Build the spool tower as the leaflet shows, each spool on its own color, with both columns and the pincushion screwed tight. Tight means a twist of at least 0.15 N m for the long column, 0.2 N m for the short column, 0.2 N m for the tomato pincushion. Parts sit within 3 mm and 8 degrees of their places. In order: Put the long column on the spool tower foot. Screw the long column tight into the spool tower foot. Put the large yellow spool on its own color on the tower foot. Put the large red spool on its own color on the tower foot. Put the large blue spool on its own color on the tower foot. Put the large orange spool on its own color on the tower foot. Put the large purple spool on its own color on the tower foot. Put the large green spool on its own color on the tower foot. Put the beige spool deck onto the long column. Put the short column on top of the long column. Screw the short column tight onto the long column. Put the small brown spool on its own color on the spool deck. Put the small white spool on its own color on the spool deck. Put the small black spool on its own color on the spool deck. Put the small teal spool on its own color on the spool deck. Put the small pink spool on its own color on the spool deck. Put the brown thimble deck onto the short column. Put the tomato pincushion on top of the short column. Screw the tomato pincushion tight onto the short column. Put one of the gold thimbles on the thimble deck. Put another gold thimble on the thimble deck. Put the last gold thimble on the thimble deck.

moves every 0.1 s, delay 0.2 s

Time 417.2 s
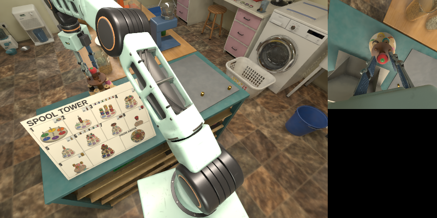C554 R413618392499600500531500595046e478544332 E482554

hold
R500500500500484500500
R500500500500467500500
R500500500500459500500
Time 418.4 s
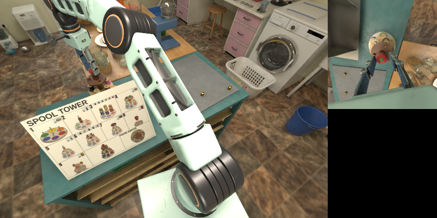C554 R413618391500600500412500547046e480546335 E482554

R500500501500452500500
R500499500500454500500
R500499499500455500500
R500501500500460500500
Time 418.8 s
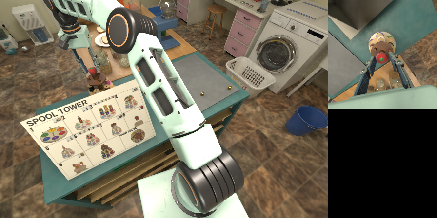C554 R413618391500600499403500476046e482547337 E482554

R500501501500468500479
R501501500500482500500
R501502499500494500500
R501503499
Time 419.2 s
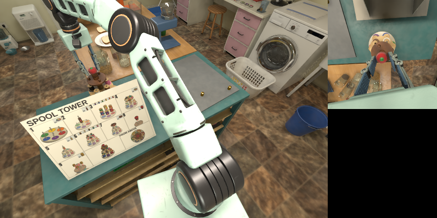C554 R413618392500600500430500428037e483548338 E482554

R501504499500503500500
R501504499500519500500
R501504499499536500500e500500500
R500504498499548500500e498500499
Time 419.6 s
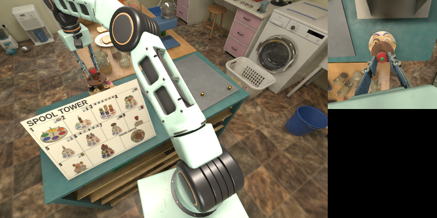C554 R413618392500600500427500431037e483548338 E482554

R500504498499553500500e497498497
R500504498499555500500e496497496
R500504498499556500500e496497496
R499504498499555500500e496497497
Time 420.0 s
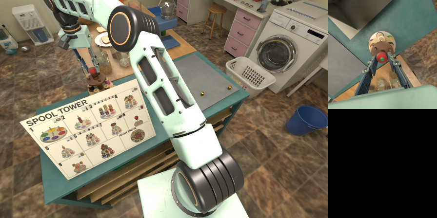C554 R413618392499600500400499496037e483547337 E482554

R499504498499555500500e496498497
R499504498499557500500e495498496
R499504499499556500500e495498495
R498504499500556500500e494498495
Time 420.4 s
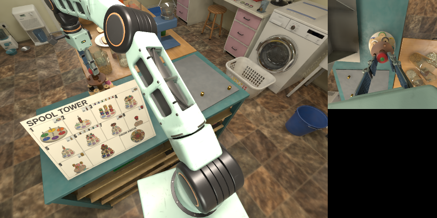C554 R413618392499600500438499578037e481545335 E482554

R498504499500556500500e494499496
R498504499499556500500e494499496
R498504500499556500500e494498496
R498504500500555500500e495498496
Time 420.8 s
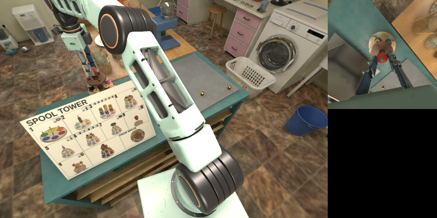C554 R414618392499600501506499600037e479544333 E482554

R499504500500555500500e495499495
R499504500500555500500
R499504501500555500500
R499504501500556500500
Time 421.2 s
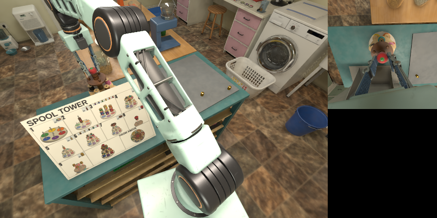C554 R414618391500600501577500563037e477543331 E482554

R499504501500556500500
R500504501500556500500
R500504501500556500500
R500504501500555500500
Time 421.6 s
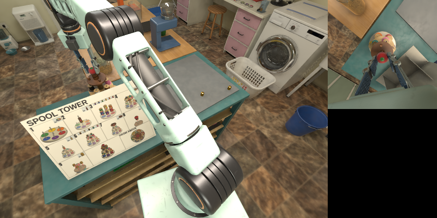C554 R413618391500600500599500485037e474543329 E482554

R500504500500555500500
R500504500500556500500
R501504500500557500500
R501504500500557500500
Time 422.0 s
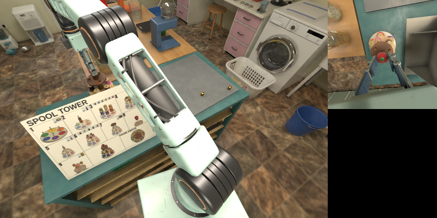C554 R413618391500600500557500418037e472543326 E482554

R501504500500556500500
R501504500500555499500
R501504499499553499500
R501504499500539499500
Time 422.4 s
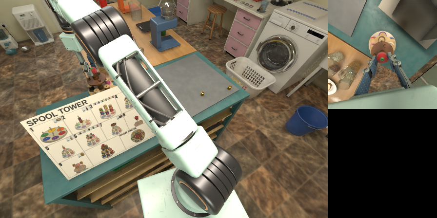C554 R413618391500600500467500406037e469543324 E482554

R501504499500523499500
R501505499499517499500e494503496
R502505498499516499500e484507489
R501505498499514499500e478511485
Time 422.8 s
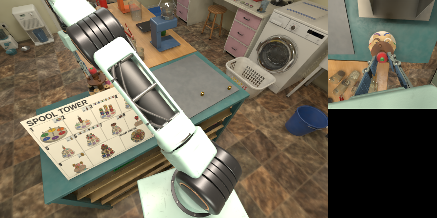C554 R413618392500600500430500428037e467544322 E482554

R500504498500508499500e485510489
R500504498500503499500e494505495
hold
hold
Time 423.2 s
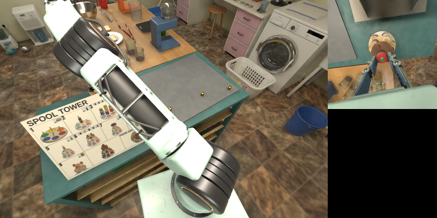C554 R413618392500600500422500437036e462546318 E482554

R500503499499501500515
R500502499499498500509
R500501499500482499500
R500499500500465500500
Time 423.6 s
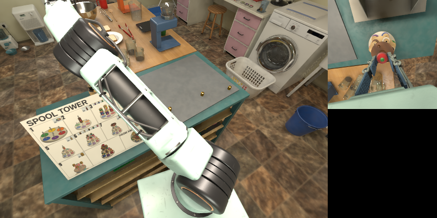C554 R413619391500600499423499437046e462547318 E482554

R500499500500453500500
R501500500500448500500
R500500500500446500500
R500499500500445500500
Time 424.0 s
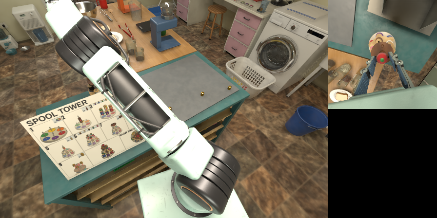C554 R413618391500600500467500406046e463546319 E482554

R500499500500445500500
R500500500500445500500
R500500500500446500500
R501500500500446500500
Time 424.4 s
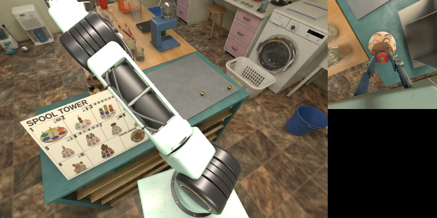C554 R413618391501600500548500412046e465545321 E482554

R500501500500446500500
R500500500500446500500
R500500501500445500500
R500500500500445500500e503499503
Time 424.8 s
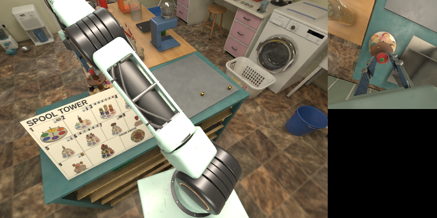C554 R413619391501600501597500476046e468543322 E482554

R500500500500446500500e503500503
R500500499500446500500e504499504
R501500500500446500500e505499505
R500500500500447500500e505500506
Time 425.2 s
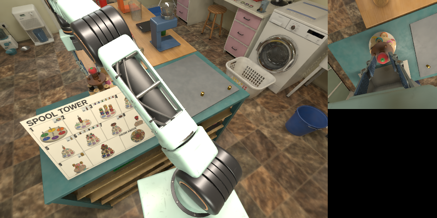C554 R413618391500600501576500565046e471542324 E482554

R499500500500446500500e505500506
R500500500500445500500e505500505
R500500500500446500500e505500505
R500500500500447500500
